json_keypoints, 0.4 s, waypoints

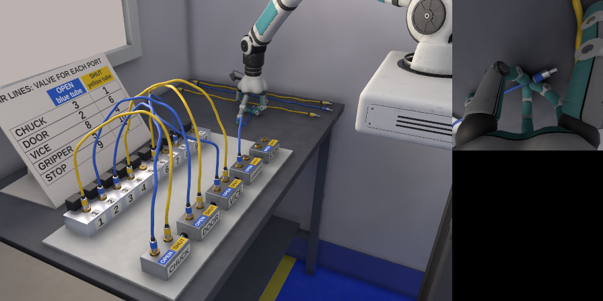R 624 -347 859, 0 0 -100, -95 -33 0, 4, tips 0 -9 133, 108 -35 133, 6 8 133, -7 8 133, -109 -35 133. Base. Camera 54 900 1442, 42 -77 -47, -88 -47 -1
{"arm": {"points": [623.1, -347.6, 979.3, 634.9, -343.6, 859.4, 612.4, -351.3, 859.3], "thumb": [0.0, -8.8, 132.6], "index": [108.4, -35.1, 132.9], "middle": [6.4, 8.0, 132.6], "ring": [-7.0, 7.9, 132.6], "little": [-108.7, -35.4, 132.7]}, "base": [0.0, 0.0, 0.000]}

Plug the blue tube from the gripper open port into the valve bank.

{"arm": {"points": [623.1, -348.3, 996.9, 632.6, -344.1, 876.9, 613.7, -350.5, 876.8], "thumb": [0.0, 1.2, 125.0], "index": [101.0, -32.6, 139.2], "middle": [0.5, 0.3, 126.0], "ring": [0.0, 0.1, 126.0], "little": [-100.9, -32.7, 139.3]}, "base": [0.0, 0.5, 0.000]}
